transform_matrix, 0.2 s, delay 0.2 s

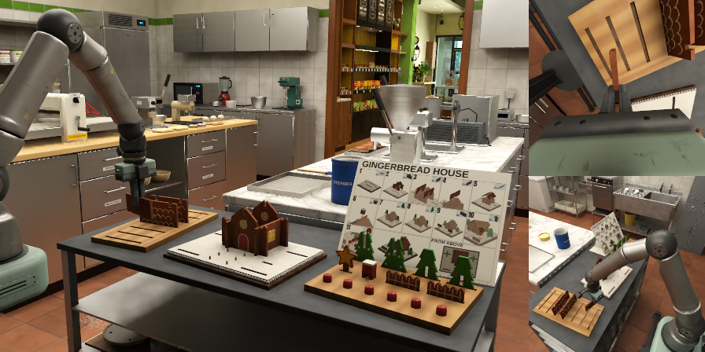R 523 24 140, 4 -3 -100, 97 -26 5, 7. Base. Camera -559 -1045 525, 84 50 -20, 51 -86 1
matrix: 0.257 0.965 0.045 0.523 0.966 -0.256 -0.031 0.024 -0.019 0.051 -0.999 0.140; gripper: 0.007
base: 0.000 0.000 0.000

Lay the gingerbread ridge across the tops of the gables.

matrix: 0.526 0.849 0.050 0.548 0.850 -0.522 -0.065 -0.036 -0.029 0.077 -0.997 0.180; gripper: 0.000
